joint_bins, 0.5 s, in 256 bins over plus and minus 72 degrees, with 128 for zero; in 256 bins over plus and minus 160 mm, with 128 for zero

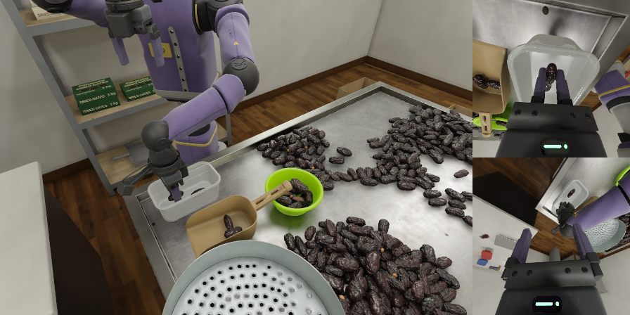R joints 114 2 -79 77 -71 106 -100, 323 57 342, 0 0 -100, 0 100 0, 68. L joints 72 26 -88 71 -106 77 2, 415 105 46, 0 0 -100, -70 -71 0, 16. Torso joints 430. Camera 792 362 536, -72 -19 -66, -21 98 -4

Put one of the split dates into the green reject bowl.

128 128 128 128 128 128 128 255 139 161 135 162 137 143 134 55 128
